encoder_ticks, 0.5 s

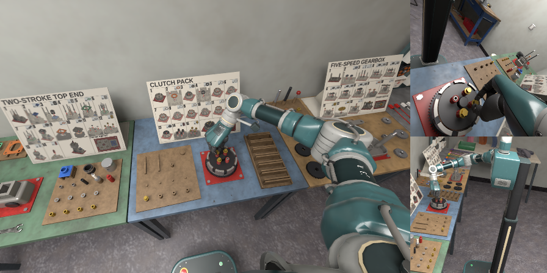R joints 59 41 -77 74 107 -77 -96, 503 -142 902, 1 0 -100, -49 87 -1, 1, tips 15 35 124, 16 57 125, 6 44 64, -10 41 57, -22 41 52. Torso joints 814. Base. Head -11 53. Camera 127 -18 1527, 59 -11 -80, -19 -98 0
2722,2517,1172,2894,3270,1173,959,1,15,35,124,16,57,125,6,44,64,-10,41,57,-22,41,52,814,0,0,2048,1923,2651

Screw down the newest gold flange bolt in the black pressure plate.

2808,2351,1063,2755,3160,878,459,0,16,45,121,18,45,121,6,45,63,-10,41,56,-21,40,52,814,0,0,2048,1922,2650
